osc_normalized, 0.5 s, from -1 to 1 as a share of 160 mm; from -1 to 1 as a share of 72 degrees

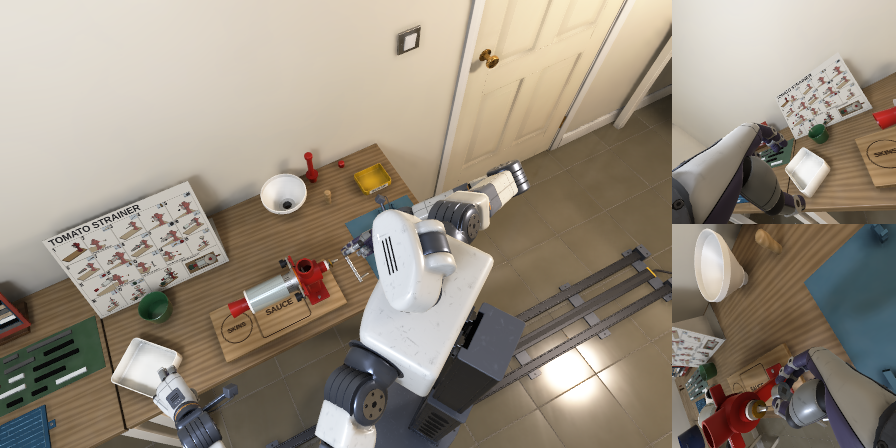R 369 -194 947, 42 90 -9, 40 -28 -87, 17, tips 14 32 123, 23 64 125, 6 65 125, -10 43 56, -22 42 51. L 479 402 1122, 37 -8 -93, -91 19 -38, 73, tips 15 -3 125, 24 -91 126, 6 -91 125, -10 -40 66, -22 -39 59. Base. Camera -38 341 2270, 32 -40 -86, -85 -53 -7

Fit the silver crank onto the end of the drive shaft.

[-0.020, 0.110, 0.058, 0.090, 0.051, -0.074, 0.95, 0.000, 0.000, 0.000, 0.000, 0.000, 0.000, 0.000, 0.000, 0.000, 0.000, 0.000, 0.000, 0.000, 0.000, 0.000, 0.000, 0.000, 0.000, 0.000, 0.000, 0.000, -0.52, 0.000, 0.000, 0.000, 0.000, 0.000, 0.000, 0.000, 0.000, 0.000, 0.000, 0.000, 0.000, 0.000, 0.000, 0.000, 0.000, 0.000, 0.000]
